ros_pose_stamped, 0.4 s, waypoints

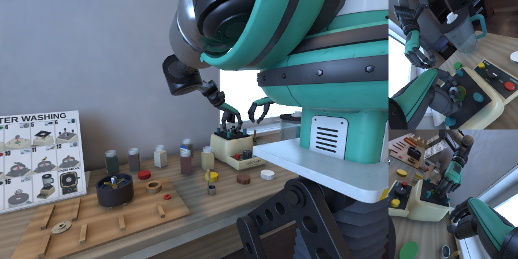R 540 -271 150, 12 24 -96, 42 87 26, 10, tips 15 35 124, 21 59 125, 4 60 125, -12 60 122, -27 62 109. L 523 -115 123, 0 1 -100, 13 99 1, 41, tips 15 -19 124, 24 -74 125, 7 -75 125, -10 -41 62, -22 -40 57. Base. Camera -214 372 343, 90 -36 -24, -38 -92 -3
right_pose: {position: {x: 0.5395, y: -0.2710, z: 0.1499}, orientation: {x: 0.223, y: 0.966, z: 0.130, w: 0.031}}
right_gripper: {position: 0.0096}
right_thumb: {thumb_x: 0.0152, thumb_y: 0.0347, thumb_z: 0.1244}
right_index: {index_x: 0.0208, index_y: 0.0590, index_z: 0.1253}
right_middle: {middle_x: 0.0038, middle_y: 0.0596, middle_z: 0.1253}
right_ring: {ring_x: -0.0123, ring_y: 0.0598, ring_z: 0.1220}
right_little: {little_x: -0.0272, little_y: 0.0616, little_z: 0.1092}
left_pose: {position: {x: 0.5226, y: -0.1146, z: 0.1225}, orientation: {x: -0.066, y: -0.998, z: -0.004, w: 0.000}}
left_gripper: {position: 0.0405}
left_thumb: {thumb_x: 0.0152, thumb_y: -0.0191, thumb_z: 0.1244}
left_index: {index_x: 0.0238, index_y: -0.0743, index_z: 0.1254}
left_middle: {middle_x: 0.0067, middle_y: -0.0748, middle_z: 0.1252}
left_ring: {ring_x: -0.0102, ring_y: -0.0407, ring_z: 0.0623}
left_little: {little_x: -0.0219, little_y: -0.0400, little_z: 0.0575}
base: {forward: 0.0000, left: 0.0000, turn_left: 0.000}

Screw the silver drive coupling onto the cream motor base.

right_pose: {position: {x: 0.5394, y: -0.2706, z: 0.1501}, orientation: {x: 0.223, y: 0.966, z: 0.129, w: 0.031}}
right_gripper: {position: 0.0098}
right_thumb: {thumb_x: 0.0151, thumb_y: 0.0347, thumb_z: 0.1245}
right_index: {index_x: 0.0208, index_y: 0.0591, index_z: 0.1250}
right_middle: {middle_x: 0.0038, middle_y: 0.0594, middle_z: 0.1250}
right_ring: {ring_x: -0.0124, ring_y: 0.0598, ring_z: 0.1221}
right_little: {little_x: -0.0273, little_y: 0.0615, little_z: 0.1092}
left_pose: {position: {x: 0.5230, y: -0.1146, z: 0.1238}, orientation: {x: 0.160, y: -0.987, z: -0.006, w: 0.001}}
left_gripper: {position: 0.0409}
left_thumb: {thumb_x: 0.0159, thumb_y: -0.0187, thumb_z: 0.1244}
left_index: {index_x: 0.0240, index_y: -0.0745, index_z: 0.1258}
left_ring: {ring_x: -0.0102, ring_y: -0.0406, ring_z: 0.0654}
left_little: {little_x: -0.0215, little_y: -0.0398, little_z: 0.0582}
